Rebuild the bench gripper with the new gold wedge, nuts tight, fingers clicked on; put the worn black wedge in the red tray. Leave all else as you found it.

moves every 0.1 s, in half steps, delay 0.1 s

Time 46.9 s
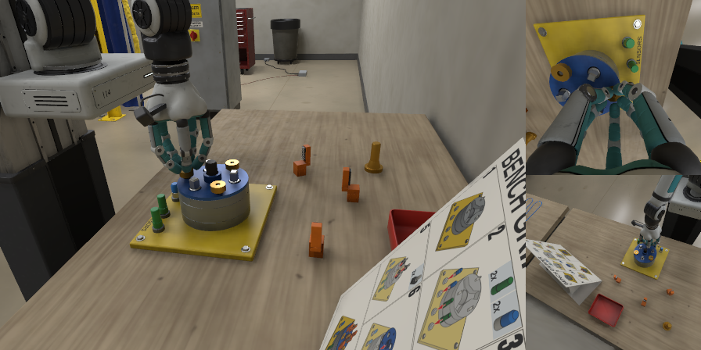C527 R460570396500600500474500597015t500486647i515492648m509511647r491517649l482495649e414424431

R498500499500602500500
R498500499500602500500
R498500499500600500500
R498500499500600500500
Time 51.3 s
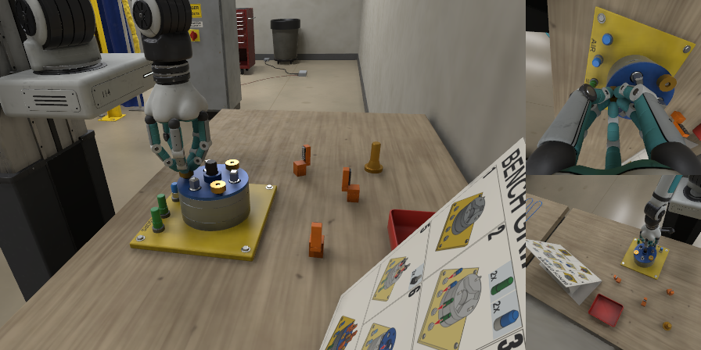C527 R460571396500600500579500438012t500486647i514495647m508511647r491512647l487495647e414424430

R498510499500396500500i497501499
R500510500500396500500
R499510502502396501500i497502498
R497508501500396500500l497503501
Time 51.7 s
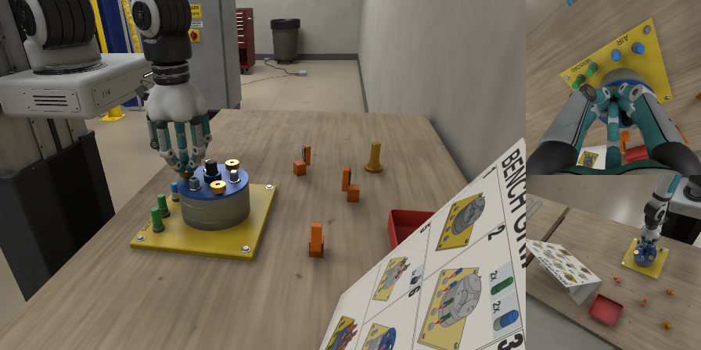C527 R460571396500600500599500511012t500486647i514495647m508511646r491512647l487496646e415424430

R498508499500398500500
R498508499499398502500i497502498m502499501
R498508499499396502500
R498508499500396500500
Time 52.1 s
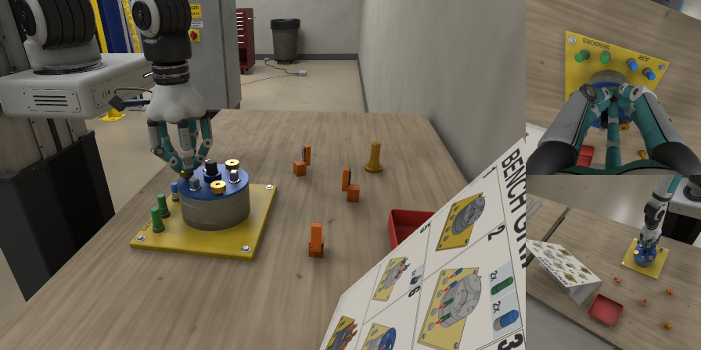C527 R460571396500600500563500578012t500486647i514495647m508511646r491512647l487496646e414424430

R498508499500396500500
R498508499499396502500i496502498
R500508500499396502500m502499502l497502502
R500508500500396500500
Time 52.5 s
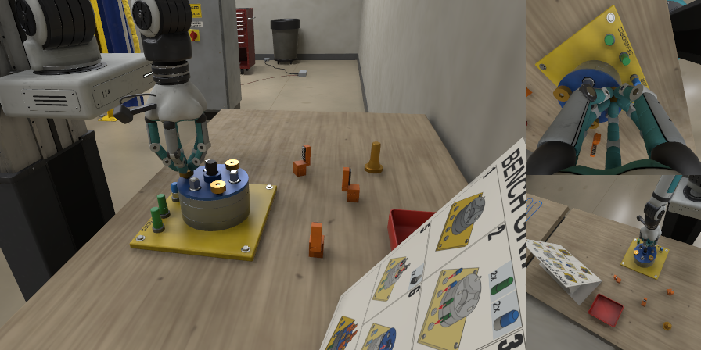C527 R460571396500600500500500600012t500486647i514496647m508511646r491512647l487497646e414424430

R498508499500396500500
R498510499500412500500l497501501
R500510500500452500500i501500500m503500501
Ri502499501
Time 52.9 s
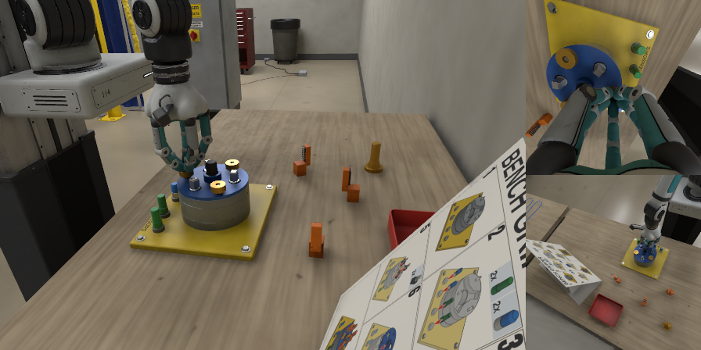C527 R460570396500600500436500577011t500486647i511496646m508510647r491512647l487496647e414424430

Rm503501501
hold
R498508499m503501501
R498500499
R498496499500514500500
R498496499500554500500l498500501
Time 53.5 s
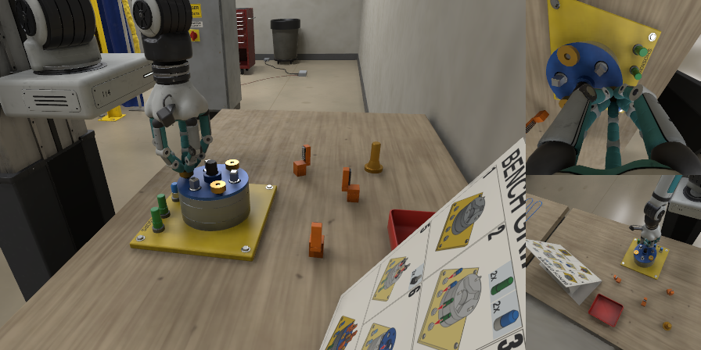C527 R460570396500600500437500578012t500486647i513496646m510511647r491512647l485497647e414424430

R498498499500588500500m499500500l501499500
R500498500500600500500m498500499l502498499
R500498500500600500500
R498500499500600500500
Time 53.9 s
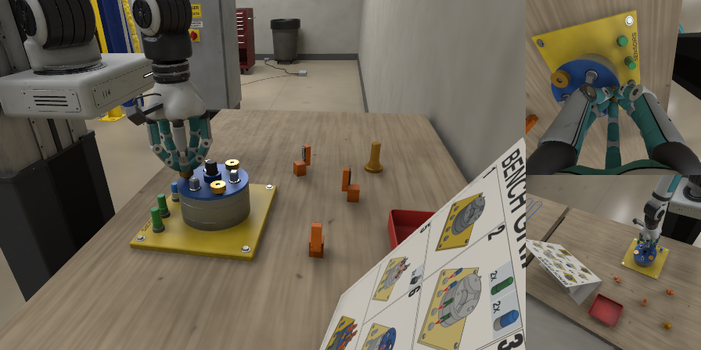C527 R460570396500600500488500599013t500486647i513496646m510511647r491512647l485496647e414424431

R498500499500602500500
R498500499500602500500
R500500500500600500500
R498500499500600500500
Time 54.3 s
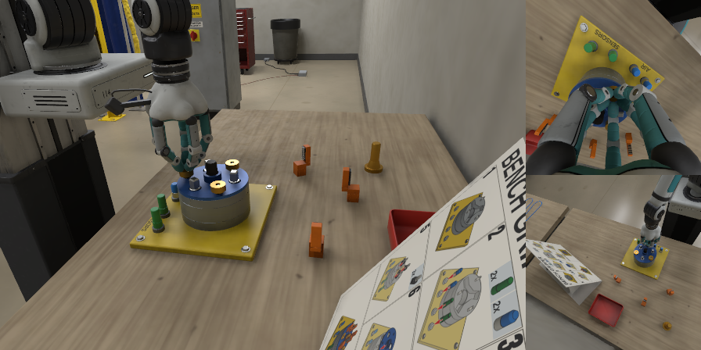C527 R460570396500600500561500579012t500486647i513496646m508511646r491512647l487495646e414424430

R498498499500600500500
R498498499500600500500
R500500500500600500500
R500500500500602500500
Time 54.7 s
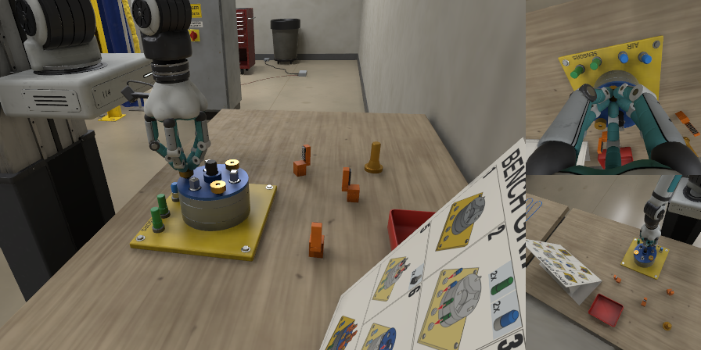C527 R460570396500600500599500513012t500486647i513496646m508511646r491512647l487495646e414423431

R498500499500602500500
R498498499500600500500
R498498499500600500500
R498500499500600500500
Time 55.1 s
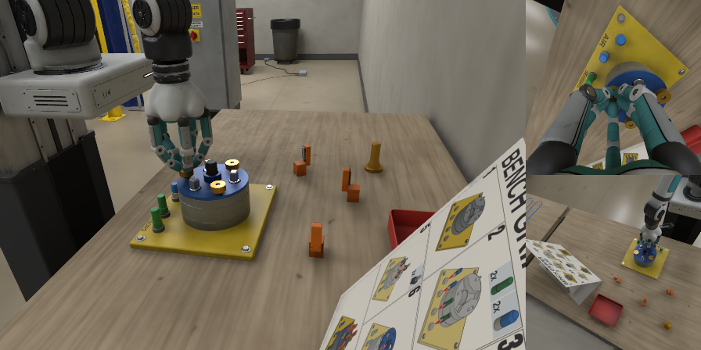C527 R460570396500600500574500432012t500486647i513496646m508511646r491512647l487495646e414423431

R498500499500602500500
R498500499500602500500
R498498499500600500500
R498498499500600500500
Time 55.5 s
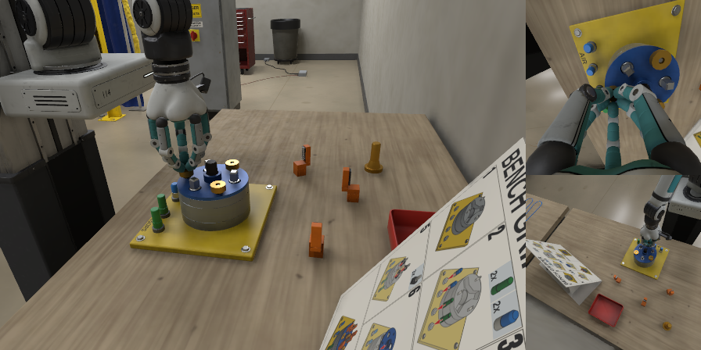C527 R460570396500600500505500400012t500486647i513496646m508511646r491512647l487495646e414424430

R500500500500600500500
R499500502500600500500
R497498501498602499500
R498498499498602499500
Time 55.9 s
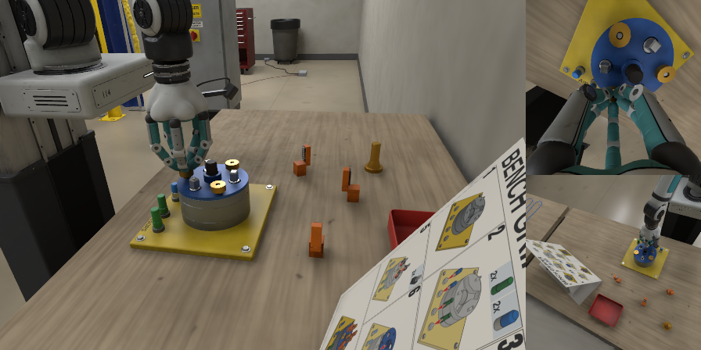C527 R460570396500600500433500426012t500486647i513496646m508511646r491512647l487495646e414423431

R498500499500600500500
R498500499500600500500
R498500499500600500500
R498498499500600500500
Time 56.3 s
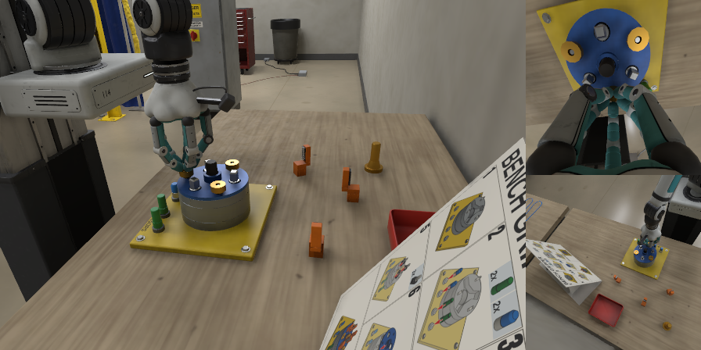C527 R460570396500600500401500484012t500486647i513496646m508511646r491512647l487495646e414424430

R498502499500582500500
R500508500500542500500
R500510500500490500500
R500508500500440500500
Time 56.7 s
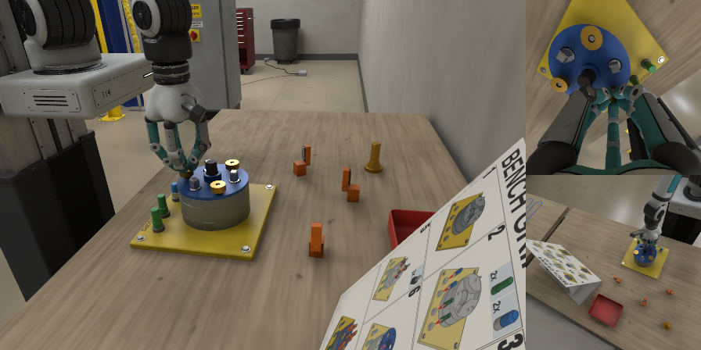C527 R460571396500600500409500540012t500486647i513496646m508511646r491512647l486496646e415424430

R500508500500408500500
R499508502501398498500r501499500l501501500
R499508502501396498500m501500501r502499499
R497508501502396501500i501499501
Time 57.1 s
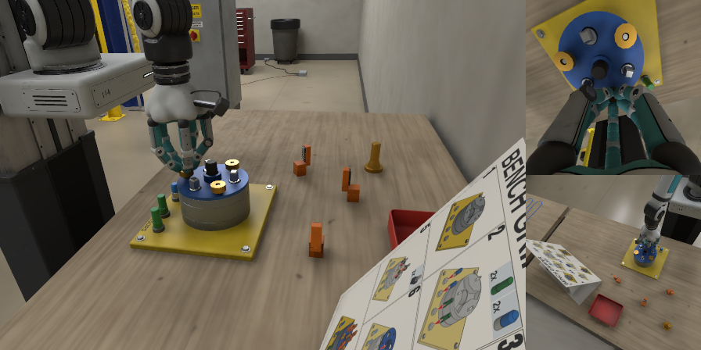C527 R460571396500600499404500474012t500486647i513496646m508512646r491512647l486495647e414424430

R499508502502396501500l502501499
R499508502502396501500r502499499
R497508501500396500500i502499502
R497508501500396500500m502500502l502502499
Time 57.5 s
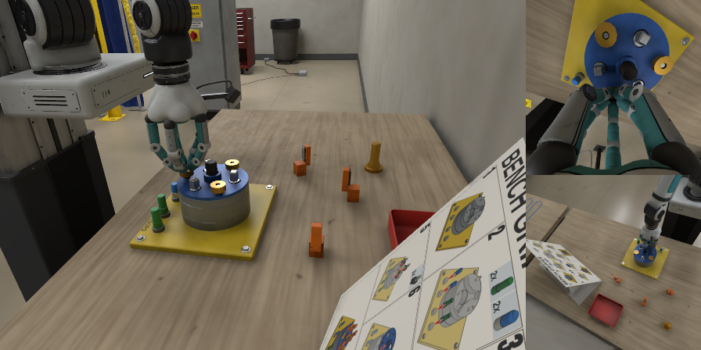C527 R460571396500600499450500413012t500486647i512496646m507511646r491512647l486495647e414424430

R497508501502396501500
R497508501501396503500r502498499l503502499
R497508501501396503500i503499502
R497508501501396503500l503502498
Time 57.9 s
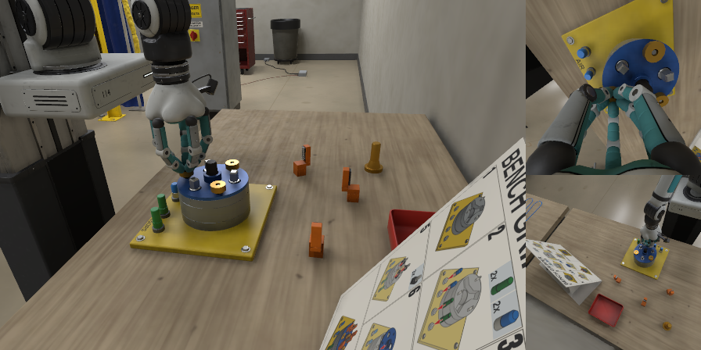C527 R460570396501600499516499401011t500486647i512496646m507511646r492512647l486495647e414424430

R497508501501398503500
R497508501502396501500m503501502l503503498
R496508500500396500500i503499502
R496508500499396502500l504503498
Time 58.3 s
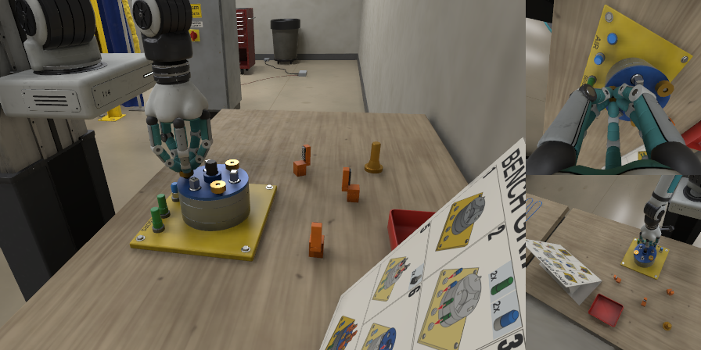C527 R460570396501600500586499449011t500486647i513495647m508510647r492511647l486495647e414424430

R497510501499396502500i503500502m503502501
R497510501499396502500r499500500
R496510500499396502500
R497510501499396502500
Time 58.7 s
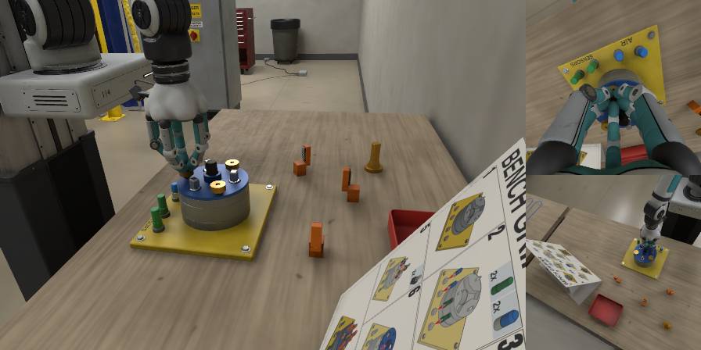C527 R460570396501600500599499515011t500486647i513496647m508511647r493510646l486496647e414424430

R498510499500396500500r499501500
R498510499500396500500
R498510499500396500500i503498501l504500498
R497510501500396500500
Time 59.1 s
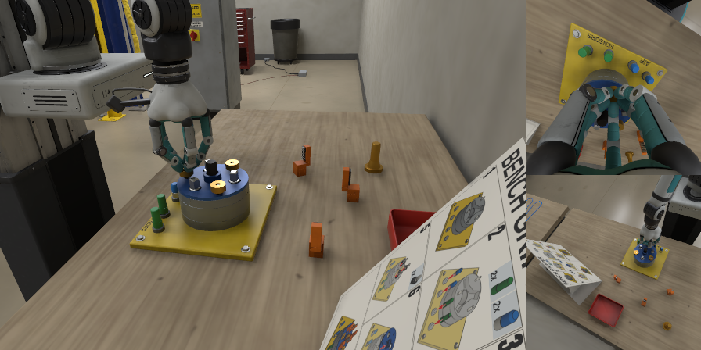C527 R460570396500600500552500586012t500486647i513497647m508512647r492511646l487497647e414424430

R497510501498396499500
R496508499498396499500l503500498
R496508499500396500500i502498502l503500498
R496508499500396500500m502501501
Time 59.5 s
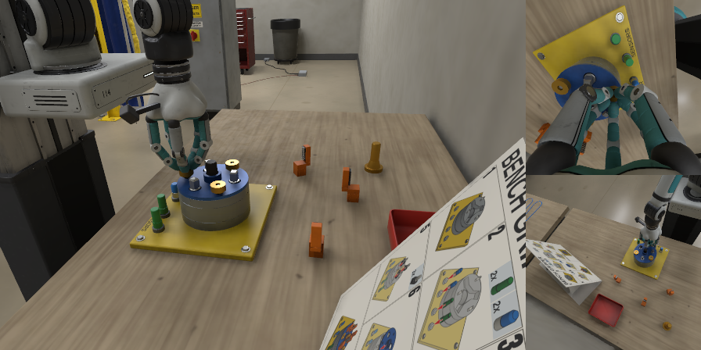C527 R460570396500600500486500599012t500486647i514496646m509511646r491512646l487496647e414424430

R497508497500420500500
R499508497500462500500i502497502l504500498
Rl504499498
hold
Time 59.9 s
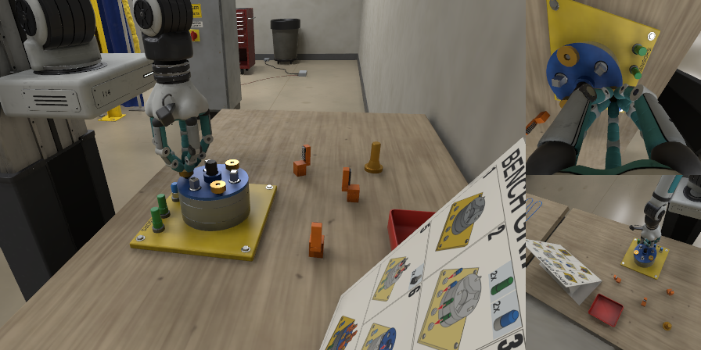C527 R460570396499600500436500577012t500486647i513496646m508512646r491512646l486496646e414424430

R498508499501498498500
hold
Rm502501502l500500501
R500504500i503496502l498500501
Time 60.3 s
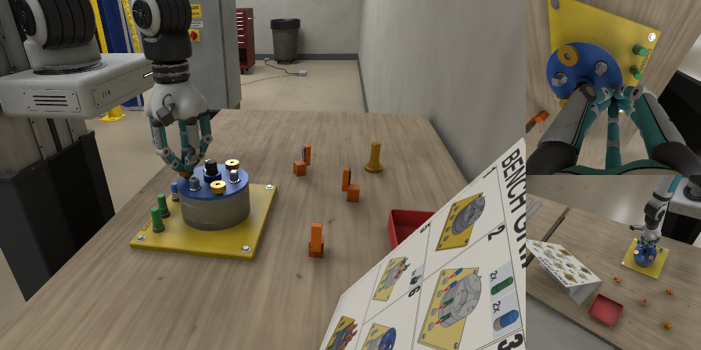C527 R460570396500600500436500577012t500486647i513496646m508511646r491512646l489496645e414424430

R500498500l498500501
R499496497500522500500
R499496497500562500500i500500501m502501501
R498498499500590500500i498502499m499500499
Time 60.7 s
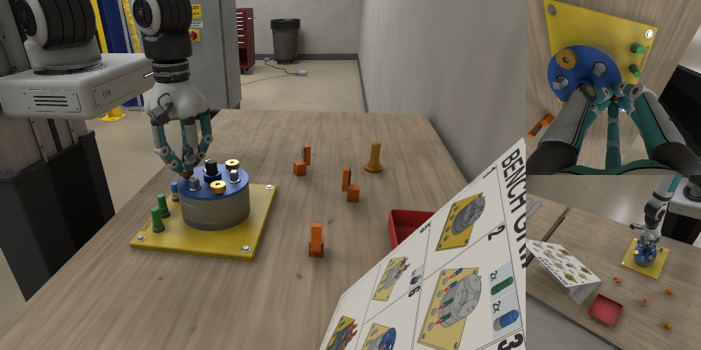C527 R460570396500600500455500589013t500486647i516493648m510512648r491512646l487496646e414423431

R498498499500600500500i498503499m499499499
R498500499500600500500
R500500500501600498500i499501499
R500500500500602500500m499500499
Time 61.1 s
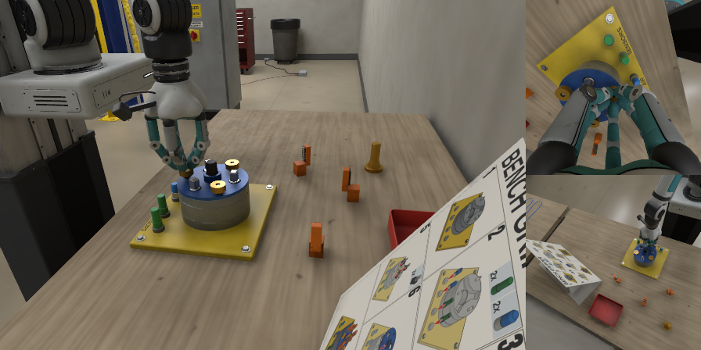C527 R460570396500600500530500595013t500486647i514495647m509512647r491512646l487496646e414423431

R498498499500602500500
R498498499500600500500
R498500499500600500500
R500500500500600500500
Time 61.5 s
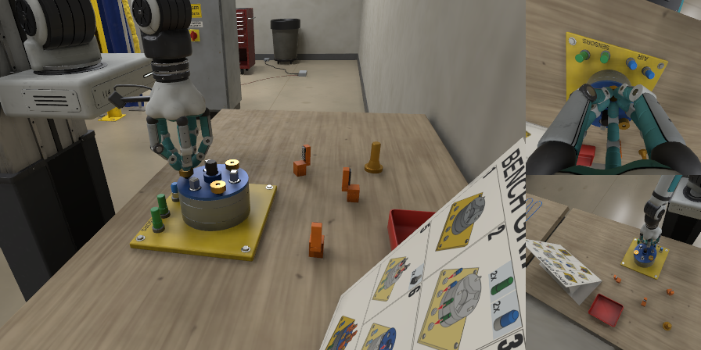C527 R460570396500600500588500547012t500486647i513496647m508511646r491512646l487496646e414423431

R498500499500600500500
R498500499500602500500
R497500501500602500500
R498498499500600500500
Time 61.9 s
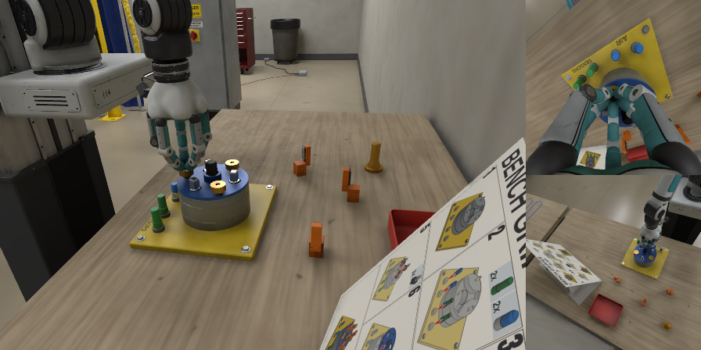C527 R460570396500600500598500480012t500486647i513496647m508511646r491512646l487496646e414423431

R498498499500600500500
R500500500501600498500
R500500500501600498500
R498498499500602500500
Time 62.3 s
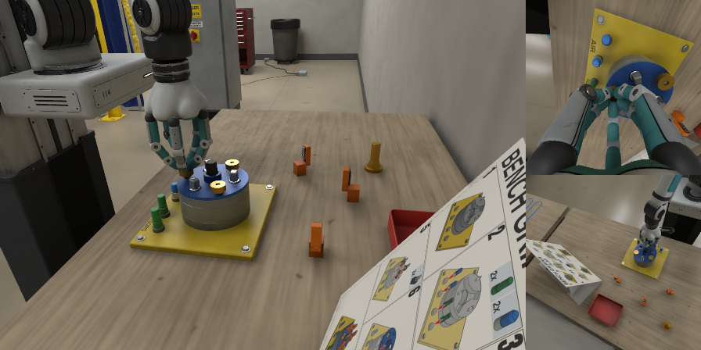C527 R460570396500600500548500412012t500486647i513496647m508511646r491512646l487496646e414423431

R498498499500602500500
R498500499500600500500
R498500499500600500500
R498498499500600500500
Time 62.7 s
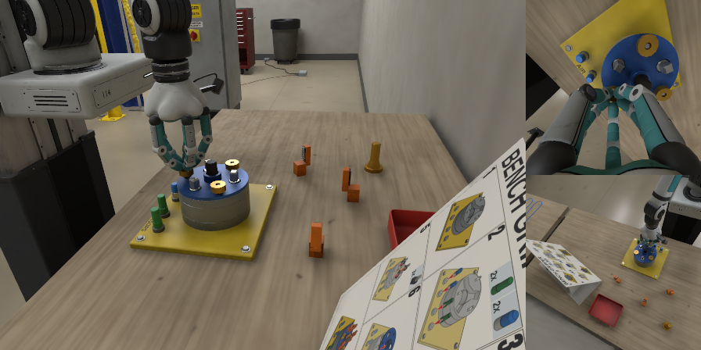C527 R460570396500600500482500402012t500486647i513496647m508511646r491512646l487496646e414423431

R498498499500602500500
R498500499500602500500
R500500500500600500500
R500500500500600500500
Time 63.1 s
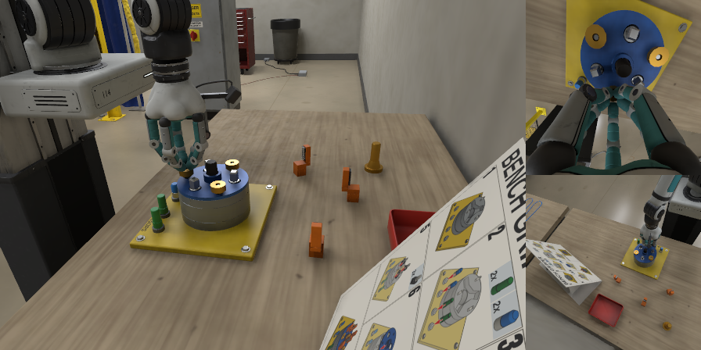C527 R460570396500600500413500452012t500486647i513496647m508511646r491512646l487496646e414423431

R497498501500600500500
R497498501500600500500
R498500499500600500500
R498504499500574500500
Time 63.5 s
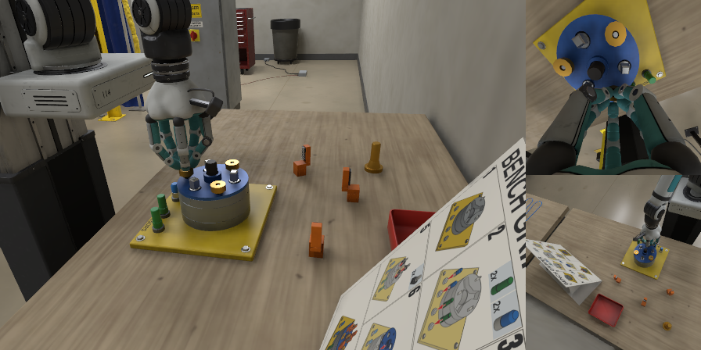C527 R460570396500600500404500527012t500486647i513496647m508511646r491512646l487496646e414423431

R498510499500532500500
R498510499500480500500
R498508499500432500500r501499500
R500508500500404500500m501500501
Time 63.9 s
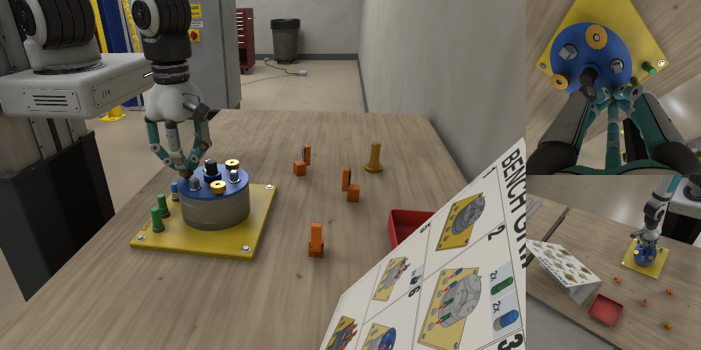C527 R460570396500600500402500518012t500486647i512496646m507512646r491512647l487495646e414424430

R499508502500396500500i501499501l500501501
R497508501500396500500m502499501
R498508499500396500500i502499501r502498499
R498508499500396500500l499501501
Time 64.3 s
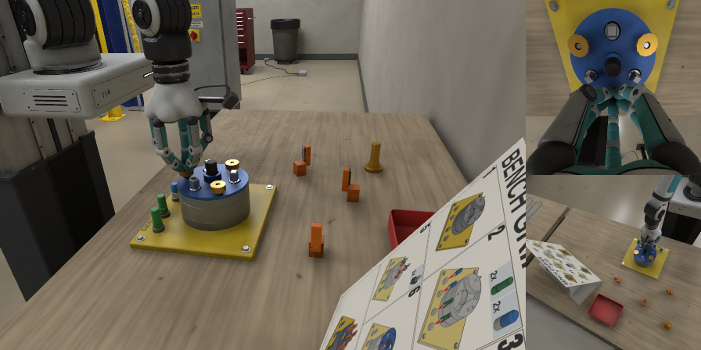C527 R460570396500600500418500443012t500486647i513496646m508511646r491512647l488495646e414424430

R498508499500396500500
R500508500502398501500m502500501
R500508500502398501500i501499501l498501501
R500508500500396500500
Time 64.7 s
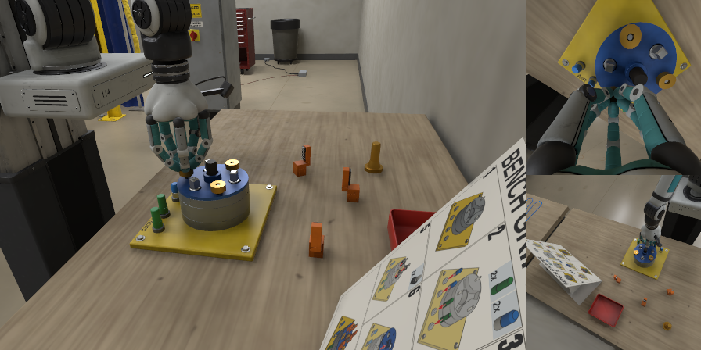C527 R460570396500600500471500404012t500486647i513496646m508511646r492512647l488495646e414424430

R500508500500396500500i502499502l498502502
R498508499500396500500
R498508499500396500500l497502502
R500510500500396500500m502500501
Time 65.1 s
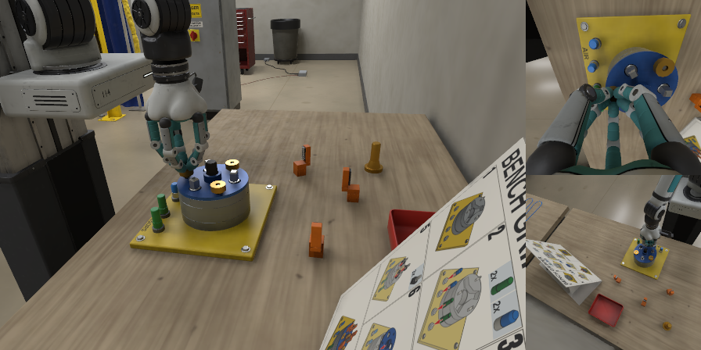C527 R460570396500600500547500412012t500486647i513496647m508511647r492512647l488495647e414424430

R500510500500396500500l496502501
R500510500500396500500
R498510499499396502500
R498508499499398502500r502498498
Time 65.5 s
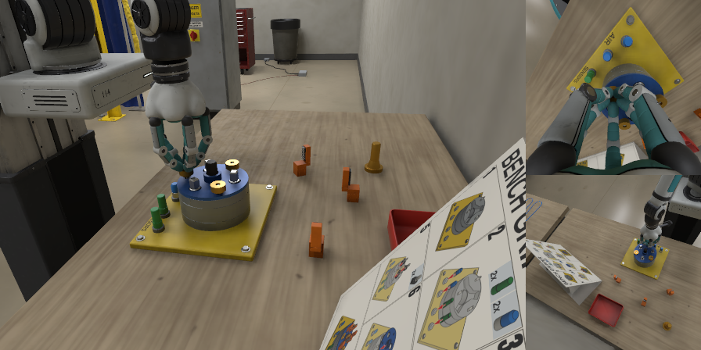C527 R460570396501600500596499471011t500486647i513496647m508511647r492511647l487495646e414423430

R497510501502398501500m502501501l496502501
R498510499500396500500
R498508499500396500500i503499501l497501501
R498508499499396502500m503501501r500500501
